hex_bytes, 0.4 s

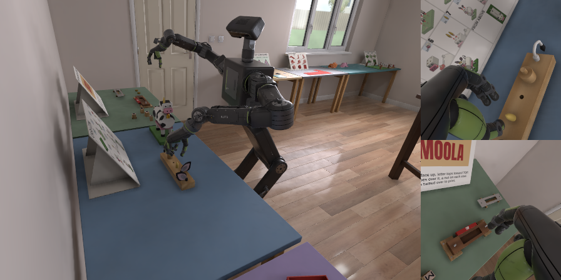R -356 319 1692, -8 100 5, -84 -9 53, 76, tips 15 1 124, 24 92 125, 6 92 125, -10 41 66, -22 39 60. L -115 545 918, 0 100 0, 99 0 -16, 28, tips 15 -25 124, 24 -68 125, 7 -68 125, -10 -41 66, -21 -39 60. Base. Camera 650, 3 46 89, 100 -6 0

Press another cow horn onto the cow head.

8008008008008008003558008008008008008008008008008008008008008008007F97FC917800800800B4C800800800800800800800800800800800800800800800800800800
